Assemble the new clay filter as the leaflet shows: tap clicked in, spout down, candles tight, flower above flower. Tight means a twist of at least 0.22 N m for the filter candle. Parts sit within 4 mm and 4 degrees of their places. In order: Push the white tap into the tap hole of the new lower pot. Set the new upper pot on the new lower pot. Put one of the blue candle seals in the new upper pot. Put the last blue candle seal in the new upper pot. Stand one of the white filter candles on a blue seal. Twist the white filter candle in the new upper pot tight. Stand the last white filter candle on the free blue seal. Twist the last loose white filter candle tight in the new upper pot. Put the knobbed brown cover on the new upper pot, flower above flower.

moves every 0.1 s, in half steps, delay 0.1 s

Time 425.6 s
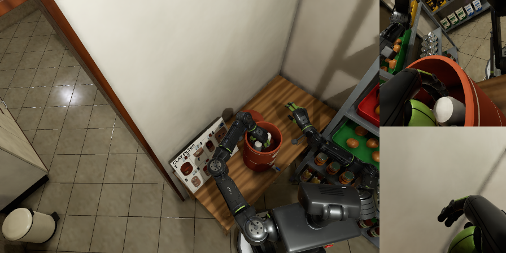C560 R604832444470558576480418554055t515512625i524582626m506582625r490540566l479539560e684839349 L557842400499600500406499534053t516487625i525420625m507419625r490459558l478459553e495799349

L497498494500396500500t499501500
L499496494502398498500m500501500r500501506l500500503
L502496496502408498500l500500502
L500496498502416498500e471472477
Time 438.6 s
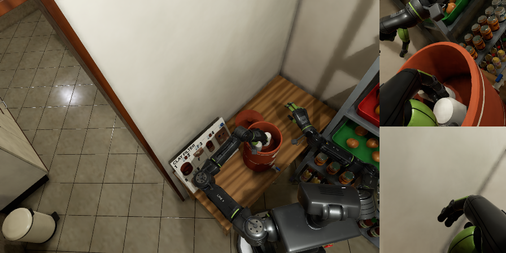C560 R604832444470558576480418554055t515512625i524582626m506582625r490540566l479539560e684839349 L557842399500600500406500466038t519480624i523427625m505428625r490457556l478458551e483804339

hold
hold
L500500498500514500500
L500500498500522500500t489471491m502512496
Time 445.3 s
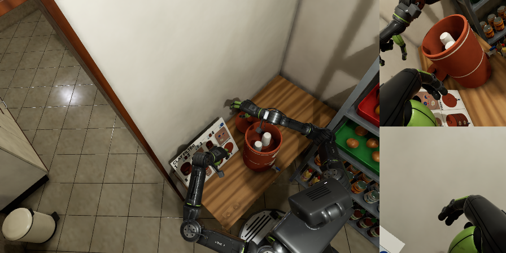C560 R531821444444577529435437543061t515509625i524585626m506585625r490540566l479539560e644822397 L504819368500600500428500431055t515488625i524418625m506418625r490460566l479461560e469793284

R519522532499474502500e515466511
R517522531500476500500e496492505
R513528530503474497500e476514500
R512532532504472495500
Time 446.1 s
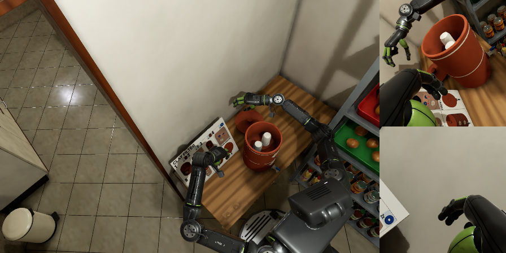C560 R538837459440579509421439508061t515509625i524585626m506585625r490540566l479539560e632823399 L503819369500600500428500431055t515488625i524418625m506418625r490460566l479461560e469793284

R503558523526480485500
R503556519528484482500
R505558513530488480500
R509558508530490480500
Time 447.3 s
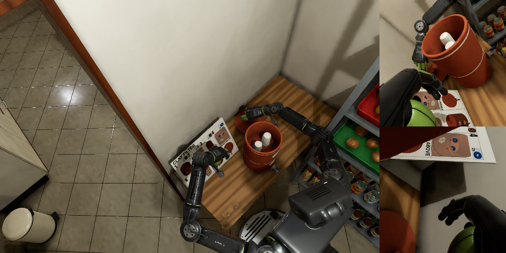C560 R554876463479586547404490475061t515509625i524585626m506585625r490540566l479539560e639826396 L504819368500600500428500431055t515488625i524418625m506418625r490460566l479461560e469793284

R522540494507506490500
R507526503504502495500
R501514503
hold
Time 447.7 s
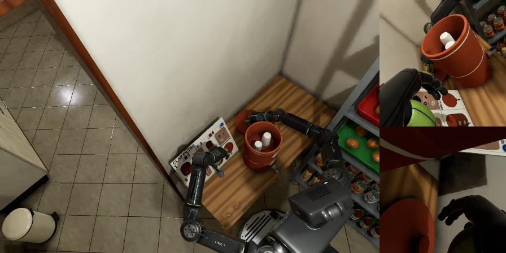C560 R560886462488584553402499479061t515509625i524585626m506585625r490540566l479539560e643828394 L503819368500600500428500431055t515488625i524418625m506418625r490460566l479461560e469793284

hold
hold
hold
hold
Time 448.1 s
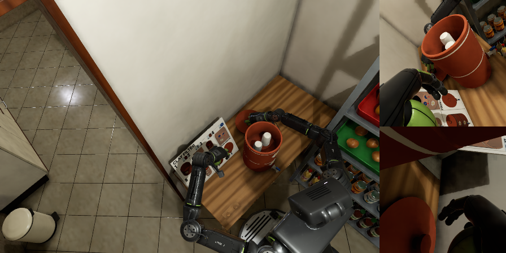C560 R561886462488584553402500478061t515509625i524585626m506585625r490540566l479539560e643828394 L503819368500600500428500431055t515488625i524418625m506418625r490460566l479461560e469793284

hold
R497496497
hold
hold
R498508506500502500500
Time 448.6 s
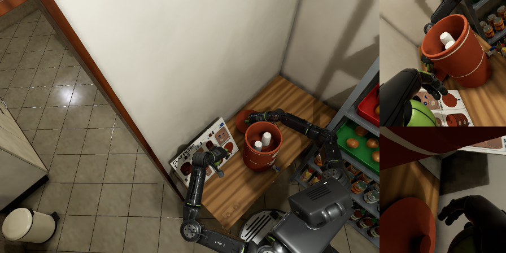C560 R560886462488584553402500478061t515509625i524585626m506585625r490540566l479539560e643828394 L503819368500600500428500431055t515488625i524418625m506418625r490460566l479461560e469793284

R495520517
R491530526
R489536530
R491534525
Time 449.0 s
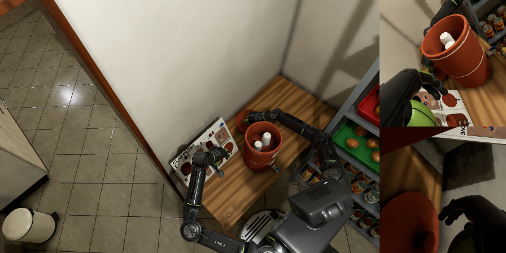C560 R559892467488584553402499479061t515509625i524585626m506585625r490540566l479539560e637830394 L503819368500600500428500431055t515488625i524418625m506418625r490460566l479461560e469793284

R495528517
R499518513
R499514506
hold
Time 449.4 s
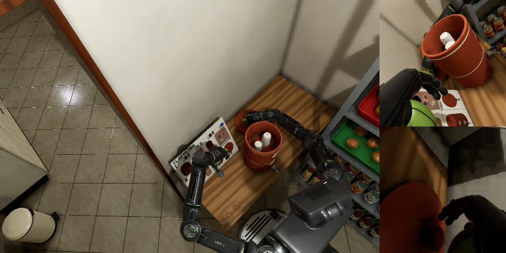C560 R558898471488584553402500479061t515509625i524585626m506585625r490540566l479539560e626833394 L503819368500600500428500431055t515488625i524418625m506418625r490460566l479461560e469793284

R499498497
R501496498
Rt500504500i500495500m500495500
hold
Rt500504500m500495500
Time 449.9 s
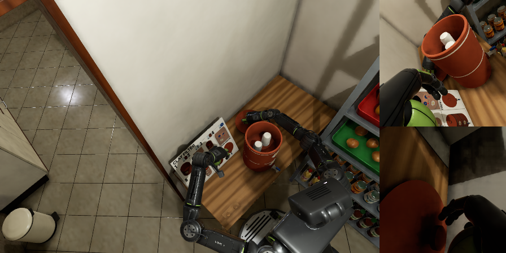C560 R558899472488584553402500479060t515509625i524584626m506584625r490540566l479539560e624833394 L503819368500600500428500431055t515488625i524418625m506418625r490460566l479461560e469793284

Rt500504500i500495500m500495500
Rt500504500i500495500m500495500
Rt500504500i500495500m500495500
Rt500504500i500494500m500495500
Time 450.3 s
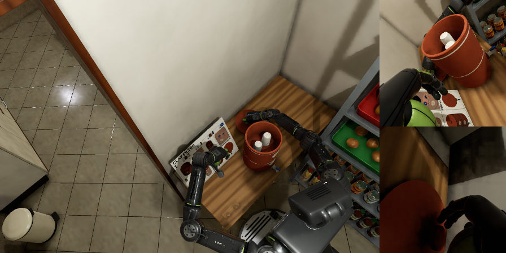C560 R558899472488584553402500479047t515515625i524577626m506576625r490540566l479539560e624833394 L503819368500600500428500431055t515488625i524418625m506418625r490460566l479461560e469793284

Rt500504500i500494500m500495500
Rt500505500i500494500m500495500
Rt500505500i500494500m500495500
Rt500505500i500499500m500495500
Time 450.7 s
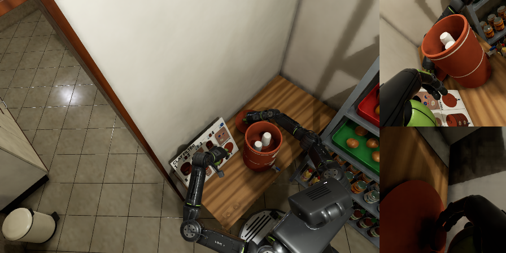C560 R558899472488584553402500479036t515520625i524570626m506570625r490540566l479539560e624833394 L503819368500600500428500431055t515488625i524418625m506418625r490460566l479461560e469793284

Rt500501500m500495500
Rt500502499i499497499m500499499
R502492496t501515497i499490498m500494498r500500499l500500499
R502486496t502526493i498485496m500489495r500500497l500500497
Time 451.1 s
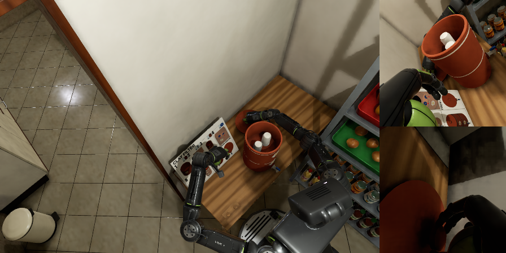C560 R558899472488584553402500479032t515521624i524569626m506568625r490540566l479539560e625833394 L503819368500600500428500431055t515488625i524418625m506418625r490460566l479461560e469793284

R501472498t502528492i498484496m500487495l501500497
R497456497t502531490i498483495m499486494r500500497
R497452497t502533488i497481494m499485494r500500497l501501498
R501456494t502535487i497480493m499485493l500500498
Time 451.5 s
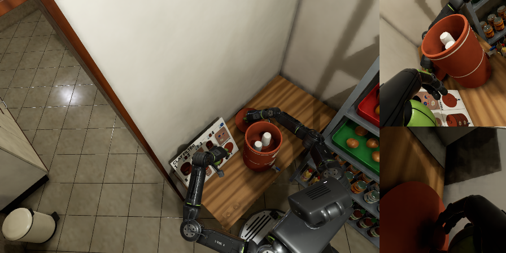C560 R558893472489584553402500479029t516523624i525569626m506566625r490540562l479539556e629831395 L504819369500600500428500431055t515488625i524418625m506418625r490460566l479461560e469793284

R501470494r500500497l500500498
Rt502534487r500501497l500500498
hold
Rr500501497l500501498
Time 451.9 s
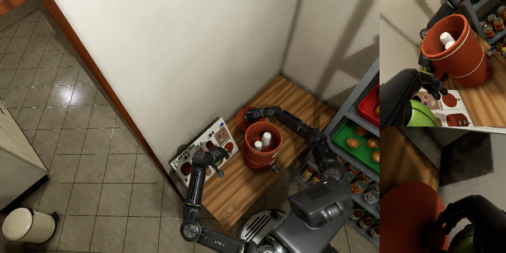C560 R558890472489584553402500479029t516524624i525569626m506566625r490541559l479540554e630830395 L503819369500600500428500431055t515488625i524418625m506418625r490460566l479461560e469793284

R499488497
R500466496
R500440496r500501499l500501499
R502416496e522464519
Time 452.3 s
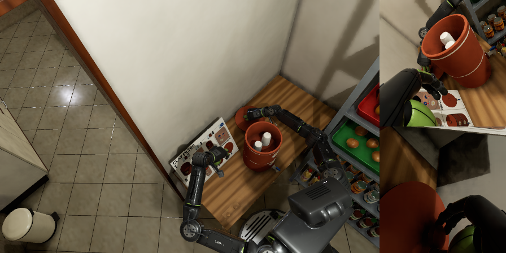C560 R558885472489584553402500479029t516524624i525569626m506566625r490541557l478541552e633828396 L503819369500600500428500431055t515488625i524418625m506418625r490460566l479461560e469793284

R502400496e524456521
R502390496r500501499l500501499
R500388496
R499384497
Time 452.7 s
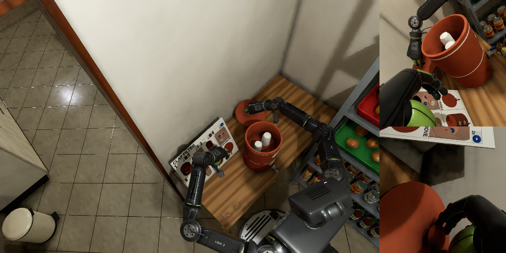C560 R558863472489584553402500479028t516524624i525569626m506566625r490543556l478542551e639819400 L503819369500600500428500431055t515488625i524418625m506418625r490460566l479461560e469793283

R500382496
R501384494
R501384494
R500384496
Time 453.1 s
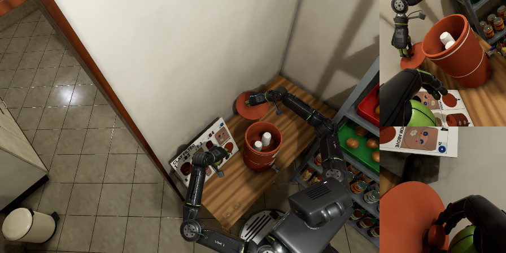C560 R558839472489584553402500479028t516524624i525569626m506566625r490543556l478542551e640810403 L503819369500600500428500431055t515488625i524418625m506418625r490460566l479461560e469793284

R499384493501502498500e483452514
R490390478497504497500e477452514
R482400462496508494500e476458509
R467428435493514491500
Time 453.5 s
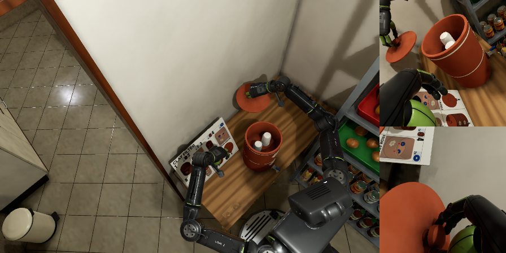C560 R557818469491585552402501482028t516524624i525569626m506566625r490543556l478542551e637802405 L504819369500600500428500431055t515488625i524418625m506418625r490460566l479461560e469793284

R461454413492520488500
R469474397495526487500
R484484391498532488500
R501488392502534490500
